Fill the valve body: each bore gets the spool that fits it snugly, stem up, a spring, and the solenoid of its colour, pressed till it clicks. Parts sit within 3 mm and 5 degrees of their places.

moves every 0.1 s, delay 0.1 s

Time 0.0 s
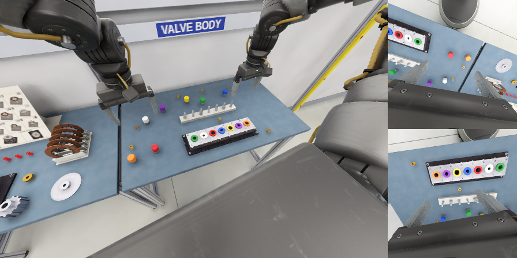C553 R558599379500600500410500457110e596501336 L454584325500600500410500457110e421487275

hold
B501500497
B505500488
R500500500 L500500500 B510500475
R501501501 B514500461
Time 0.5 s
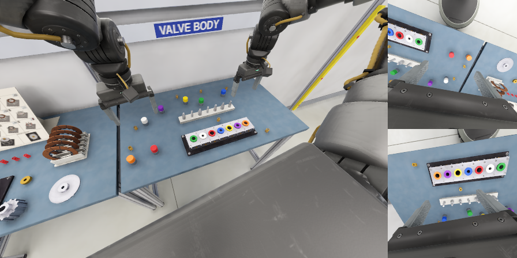C553 R558599379500600500410500457110e595502337 L454584325500600500410500456110e421487274

L502501503 B518499450
R503501501 B522499441
B525498434
B527498428
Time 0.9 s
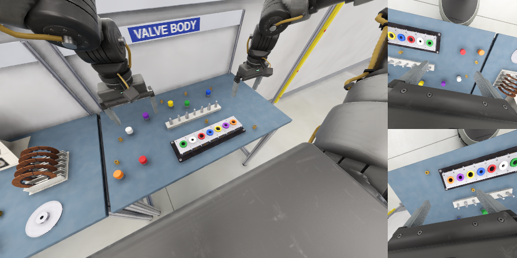C553 R558599379500600500410500457110e594501337 L454584325500600500410500457110e420487272

B529498424
B530498422
B530498421
B529498425
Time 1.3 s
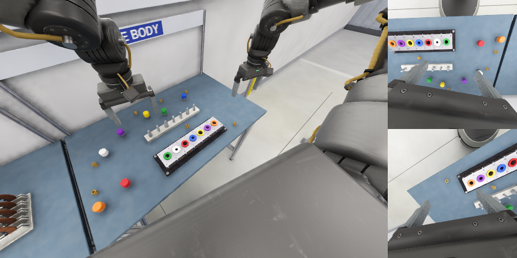C553 R559599379500600500410500457110e594501337 L454584325500600500410500457110e420487271

B527498429
L501499499 B524498435
B521499443
L500499498 B518499455
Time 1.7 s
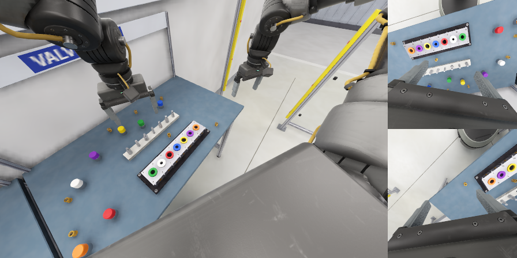C553 R558599379500600500410500457110e594501337 L454584325500600500410500457110e420487272

B514499465
R498499499 B509499476
hold
R498499499 L498499497
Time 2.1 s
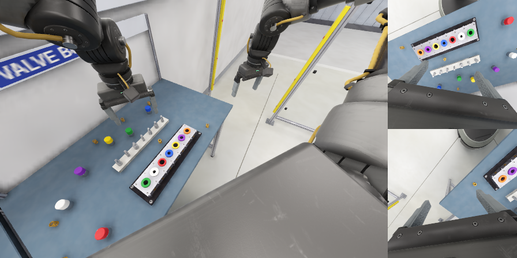C553 R558599379500600500410500457110e596501336 L454584325500600500410500457110e421487274

L498499497
hold
hold
hold
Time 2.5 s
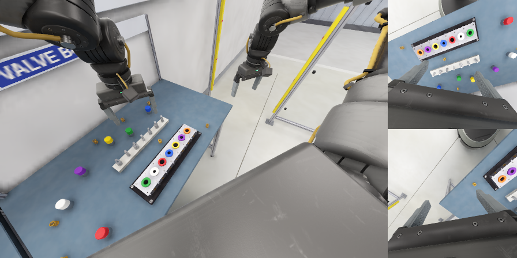C553 R558599379500600500410500457110e596502337 L454584325500600500410500456110e421487275

hold
hold
hold
hold
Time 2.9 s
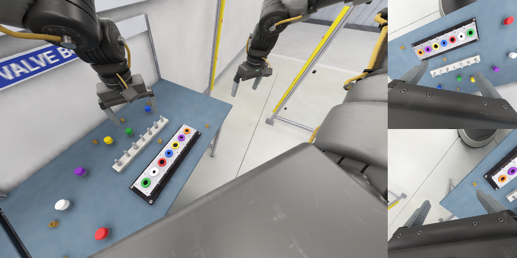C553 R558599379500600500410500457110e596501336 L454584325500600500410500457110e420487275

hold
hold
R501500500
R504499500
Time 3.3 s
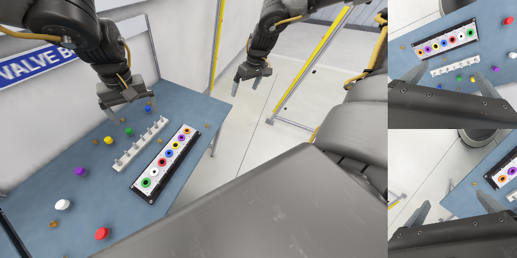C553 R558599379500600500410500457110e596501336 L454584325500600500410500457110e421487275

R508499499
R513498499501500501500
R518499498501499502500
R522499497502499502500
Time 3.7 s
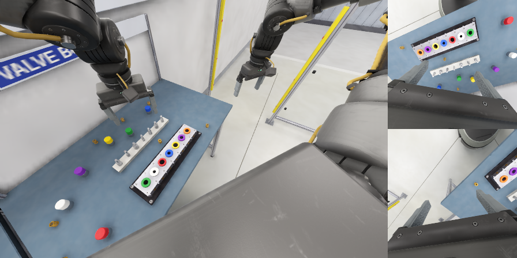C553 R562599379499600501410500456110e599502335 L454584325500600500410500457110e421487275

R525500496502499502500e522502486
R527501494502498503500e525503483
R529503492501497503500
R529506490501497504500
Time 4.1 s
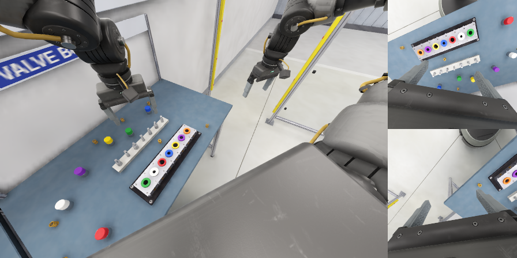C553 R572599377495600503411497454110e608503330 L454584325500600500410500457110e421487275

R529510488501496505500
R527514485501495506500e534520479
R523519482501493507500
R516523480500492508500
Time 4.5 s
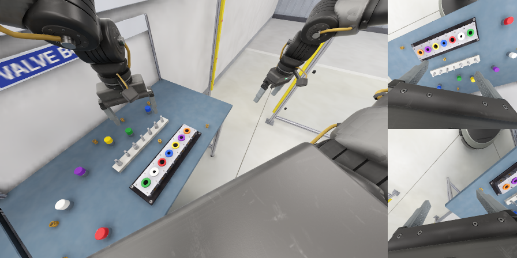C553 R583603372488599504415491449110e621510322 L454584325500600500410500457110e420487275

R509527478500490509500
R501530478501488509500
R492534477501485510500e525545488
R482536477501483512500e521551492
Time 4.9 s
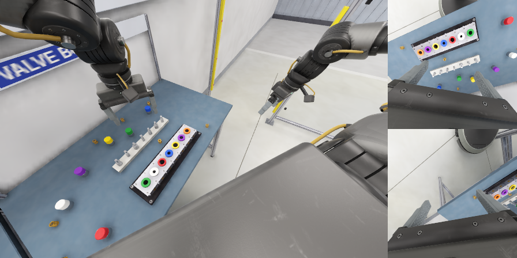C553 R586614364475597502425482436110e634523314 L454584325500600500410500457110e421487275

R471536477502480513500e515554497
R461534478503478513500e508555503
R451532478504475514500e503557509
R442528477505473514500e495557513
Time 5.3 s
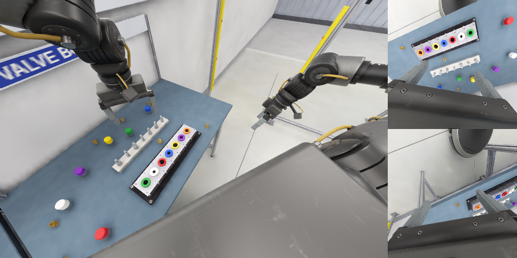C553 R573628355458591495450472418110e640543313 L454584325500600500410500457110e420487275

R436523477507471514500e488552521
R432517476509468514500e481547525
R428510476511465514500e473542532
R429506474512464514500e467536535
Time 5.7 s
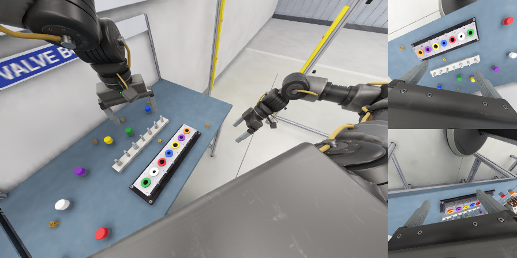C553 R548637345446582483494476403110e636564320 L454584325500600500410500457110e420487275

R432501473514463513500e461528538
R437497472515463511500e458519539
R441494471516462510500e453511541
R448492471517461509500e451502540
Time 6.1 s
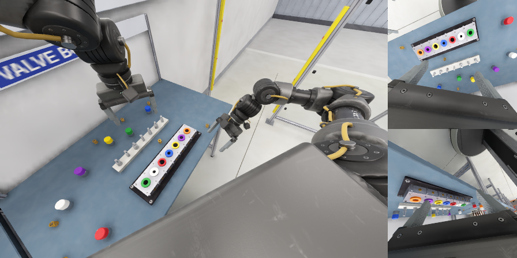C553 R522637334444577470545498411110e621576335 L454584325500600500410500457110e421487275

R456492472518461508500e447493539
R464492474519461507500e447484536
R472493477520462505500e448479532
R480494480520463503500e448473528
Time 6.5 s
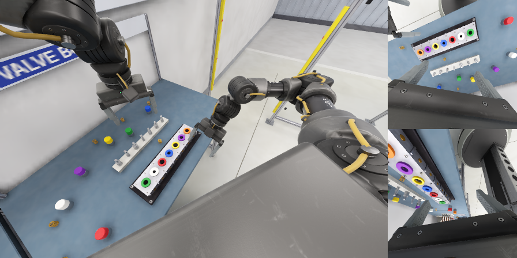C553 R505634323455581462583523450110e601575350 L454584325500600500410500457110e421487275

R487495485519465502500e450469523
R492496490518466500500e452462519
R498497495518468499500e455462515
R502497499517470498500e460461510
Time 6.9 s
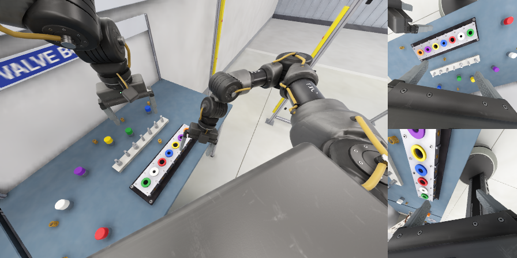C553 R501633318471589466595532501110e580562360 L454584325500600500410500457110e421487275

R505497502517472497500e462461506
R507497506516475496500e464461502
R509497508515477495500e466463499
R509495511513480495500e473465497
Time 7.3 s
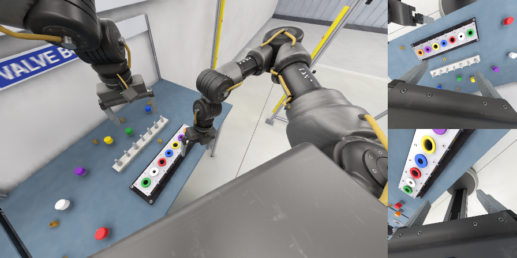C553 R503632319485597479587523543110e565547362 L454584325500600500410500457110e421487275

R509495511511482495500e476469495
R509495512510484495500e480472495
R509495511509487495500e481476494
R508496510508490496500e484480494
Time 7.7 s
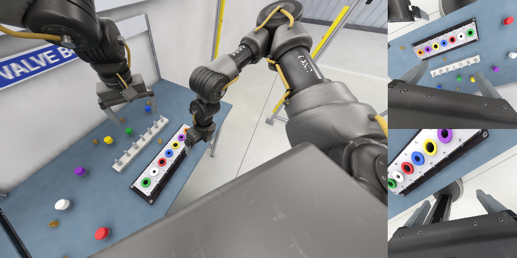C553 R506630324495600492575509566110e555535361 L454584325500600500410500457110e421487275

R506497508506492496500e488484496
R504497506504494497500e492489497
R502498503e495494498
R501499501501499500500
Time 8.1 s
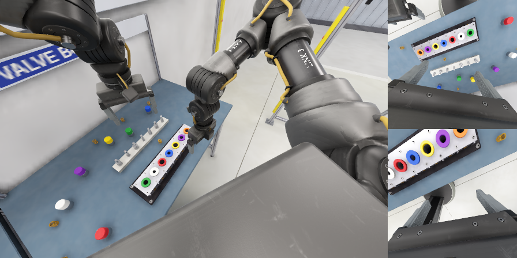C553 R508629327500600500568500573110e551528359 L454584325500600500410500457110e421487275

hold
hold
hold
R491501507501498500460 L492508498499494499460
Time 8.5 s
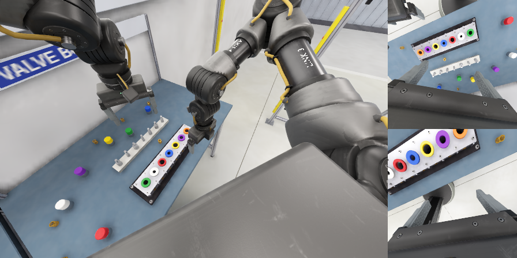C553 R508629327500600500568500573110e550528358 L454585325500600500410500457110e421487275

R480503515501497501460 L483518495497487498460
R467505525502495502460 L473529493494479496460
R458507531503493503460 L466535493493472495460
R453508535504492504460e479508499 L464537492493468494460
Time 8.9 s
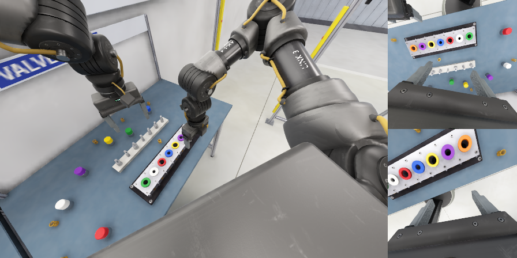C553 R499630334498600502564500577083e547529359 L447592323504600495421500439084e413492277

R452509535504492505460e478509499 L465537491494467493460
R453508536504491506465e480511499 L468535491494466492463
R452508536504490506500e478512499 L470534492495466491500e444541490
R453509536504490506500e477513498 L471534493497466490500e442546484
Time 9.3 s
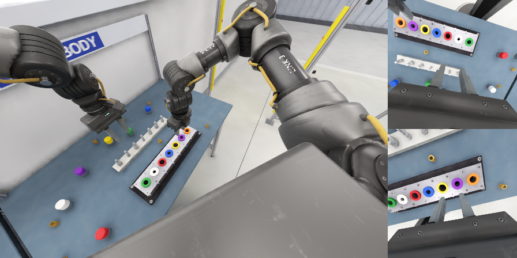C553 R481634348491599506554500584027e539533358 L434607320518598491457500410027e395505278

R452510537504490506500e476514497 L470534493498466490500e443546477
R452511536504490506500e475516496 L469534493499465490500e448543471
R452512535504491506500e473518495 L470534493500466490500e454541467
R454513534503492506500e472519493 L470535493501466490500
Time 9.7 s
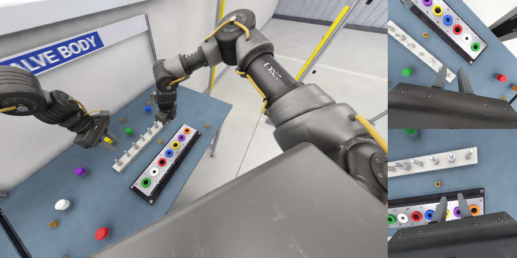C553 R462638362483598508542500591026e529539357 L422620317533594501503500400026e373522269

R458514532503493506500 L470536493502467490500
R467516526502494505500 L469538493504467491500e463551454
R475516519502495504500 L470539493504469492500e469553454
R486512510 L475535494504475494500e479542463
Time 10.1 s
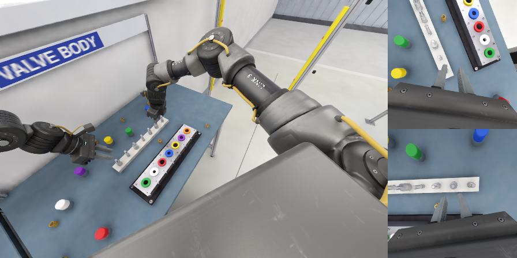C553 R447644373476597509534500594026e518547353 L410635314540589521547500412026e357540253

R495507504 L483529496504481496500e489528476
L492518499503489498500e495517487
R502502500 L499509500e497508495
L501503501
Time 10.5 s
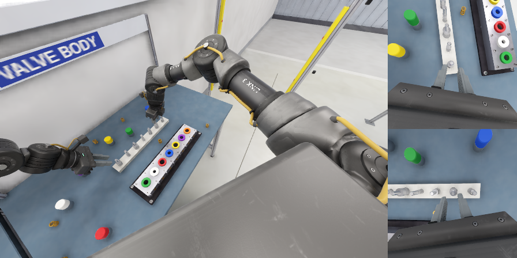C553 R444646375474596509532499595026e515550353 L403645313539586534566500425026e351552243

hold
hold
L500500499
hold
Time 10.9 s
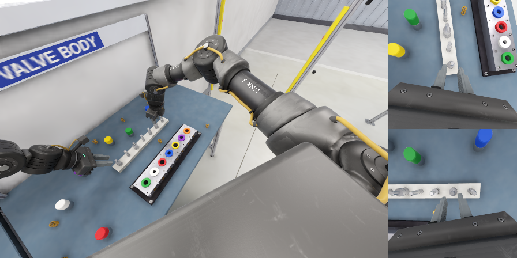C553 R444647375474596509532499595026e515551352 L404646313539586534566500425026e351554242

hold
R497507502
R494514504499500500500
R493519503
R495517502
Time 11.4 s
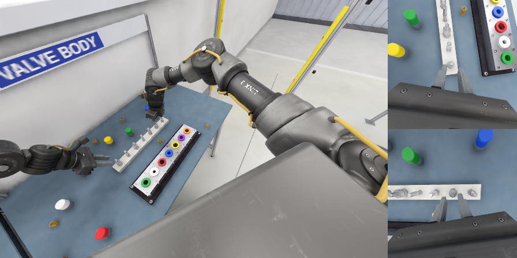C553 R443649376474596509532500595026e513553352 L403646313539586534566500425026e351554242

R497513501
R499509501
R499504500
hold
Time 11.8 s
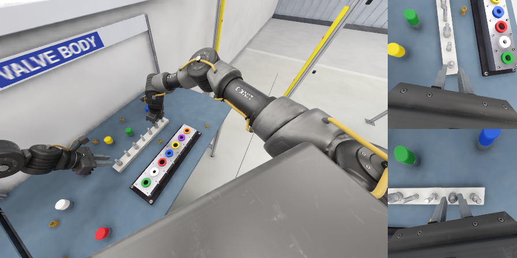C553 R441655377474596508532500595026e511558350 L403646313539586534566500425026e351554242

hold
R500500500500500500474
hold
hold
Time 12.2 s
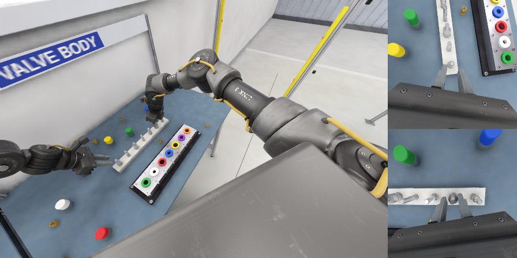C553 R441655377474596508532500595026e510558350 L404646313539586534566500425026e351554242

hold
hold
hold
R500487500
R501474498
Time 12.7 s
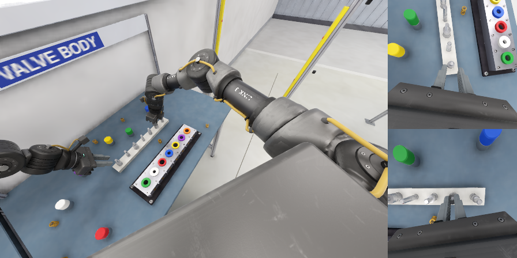C553 R441655377474596508532500595011e510558350 L403646313539586534566500425026e351554242

R504467487500499500500
R509471473500497500500
R513476461500495500500
R515481455500494500500
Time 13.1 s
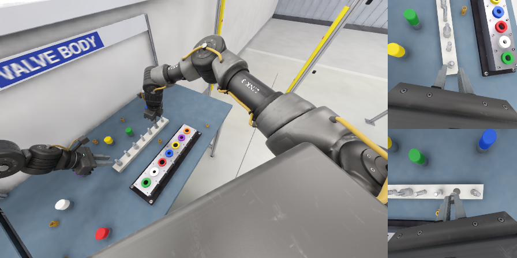C553 R443645372474596508531500595011e515549352 L404646313539586534566500425026e351554242

R515486450499494500500
R515489449499493500500e510484502
R516491448499493499500e506484500
R516493448500493499500e503487499
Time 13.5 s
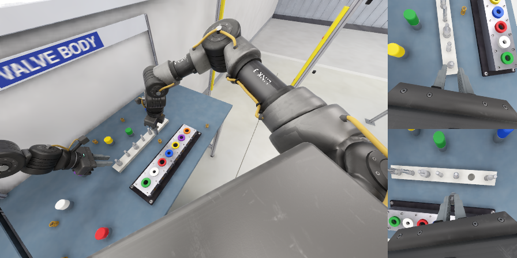C553 R449638353473596506523500597011e521542354 L403646313539586534566500425026e351554242

R516495447500493500500e499492498
R516496449499493500500e496494497
R516499450499494500500e491495495
R515502454499495499500e489498495
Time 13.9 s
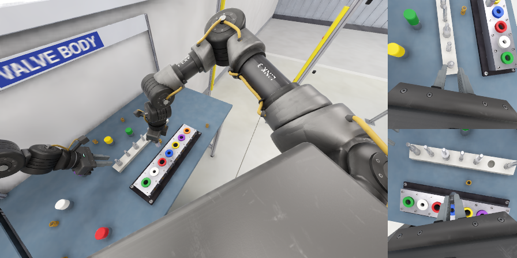C553 R455636333473596504513500599011e522537354 L403646313539586534566500425026e351554242

R512507463500496499500
R508510473500497500500
R504510485
R502507495
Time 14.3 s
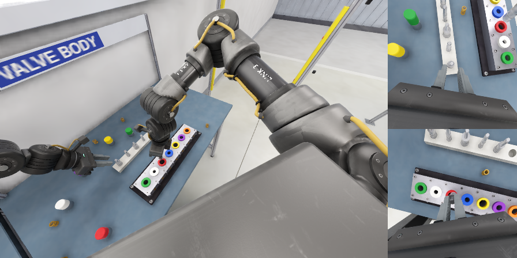C553 R460638318473596502508500600011e517538352 L404646313539586534566500425026e351554242

hold
hold
hold
hold
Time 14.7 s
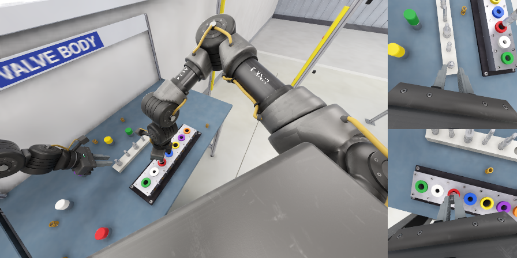C553 R461640316473596502507500600011e516540352 L403646313539586534566500425026e351554242

R500505500 L503507504499500500500
R500510501 L507515508
R500513501 L509519510
R500513501 L508517509
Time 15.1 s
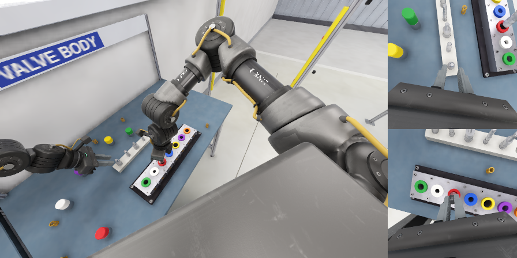C553 R461642316473596502507500600011e516542352 L405649315539586533566500425026e352556245

R500513500 L506513505
R501514500 L504508503500500500474
R500514500 L502504501
R501515500
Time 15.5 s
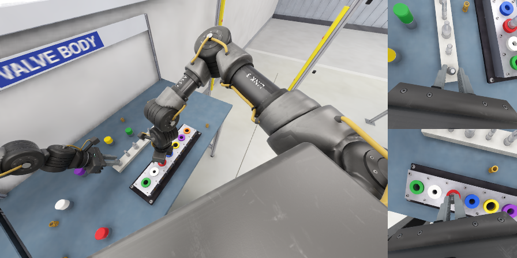C553 R461647316473596502507500600011e516547353 L407654317539586533566499424026e354559249

R500514500
R500512500
R500507500
hold
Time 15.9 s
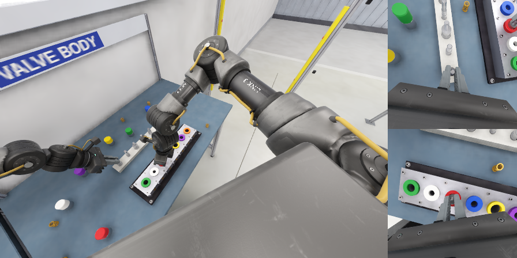C553 R461653316473596502507500600011e515552352 L407655317539586533566499424011e354560249

hold
hold
R501500500500499499515
hold
R500500500500500500500
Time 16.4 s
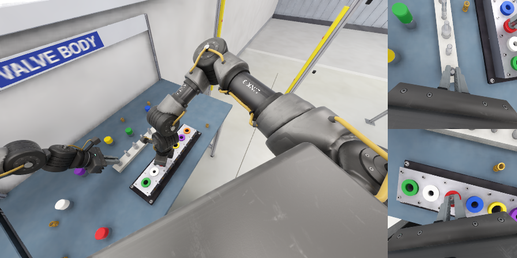C553 R461654316473596502506500600015e515552353 L407655317539586533566499424011e354560249

hold
R500493500 L500493500
R500482500 L500481500
R509473504e510474503 L505468503
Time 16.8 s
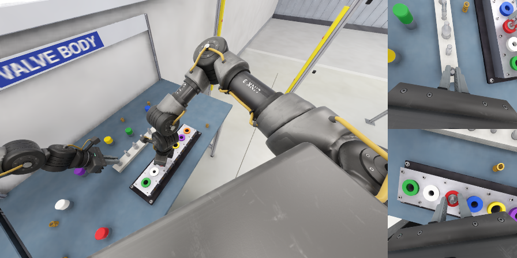C553 R461652316473596502507500600026e515552352 L407653317539586533566499425011e354559249

R523472510e524472508 L513460506
R539477517e540476513 L524460513
R549484522 L536466520
R553488525 L544473525e520483535
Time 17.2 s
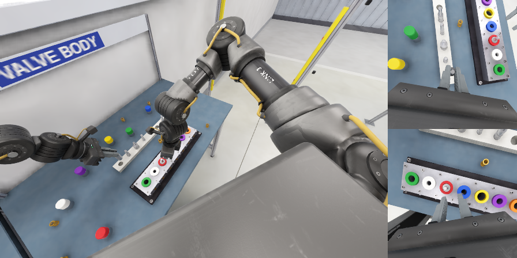C553 R471642321473596502507500600026e524542356 L414638321539586533566499425011e355551251

R553492525 L547480527e526485541
R553493525 L549485527e530489543
R553494524 L549488527e531493541
R553495523 L549491527e534497540
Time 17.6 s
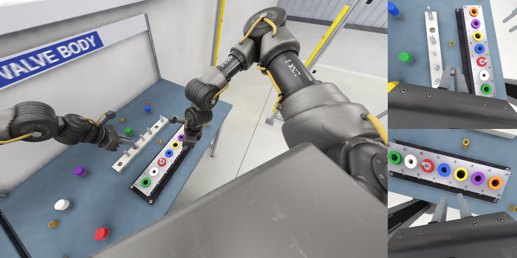C553 R492638331473596502507500600026e550538361 L432630331539586533565499424011e364544266

R553496524 L549493527501500500500e537498539
R554497524e576510488 L550495527e539499537
R554497525e576513482 L550497528e541501535
R553497524 L550499528e543504533
